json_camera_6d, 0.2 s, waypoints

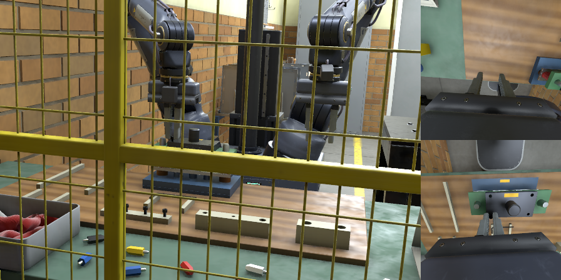R -88 -15 1236, -4 98 20, 98 8 -19, 9. L 237 -8 1148, -4 98 20, -97 -9 25, 37. Base. Camera 376, 4 -98 -20
{"right": {"position": [-0.088, -0.015, 1.236], "rotation": [0.199, -0.191, 0.961, 0.979, 0.079, -0.187], "gripper": 0.009}, "left": {"position": [0.237, -0.008, 1.148], "rotation": [-0.258, 0.179, -0.949, -0.965, -0.087, 0.245], "gripper": 0.037}, "base": [0.000, 0.000, 0.000]}

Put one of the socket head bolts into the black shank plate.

{"right": {"position": [-0.088, -0.013, 1.237], "rotation": [0.199, -0.190, 0.961, 0.979, 0.080, -0.187], "gripper": 0.000}, "left": {"position": [0.237, -0.008, 1.148], "rotation": [-0.258, 0.179, -0.949, -0.965, -0.087, 0.245], "gripper": 0.037}, "base": [0.000, 0.000, 0.000]}
